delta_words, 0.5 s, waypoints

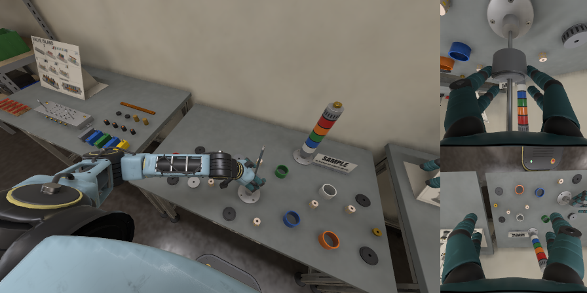R 444 262 122, 0 100 0, -91 0 41, 112, tips 19 -66 131, 19 66 131, -19 66 131, -19 -66 131. L 133 566 313, 60 75 28, -40 -1 92, 48, tips 18 25 136, 19 -39 133, -19 -33 131, -19 33 131. Base. Camera 710, 0 78 63, 100 0 0

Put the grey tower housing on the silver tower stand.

R right 0 L down 44 close 15t500489498i500514499m500500500r500499500 B500500500
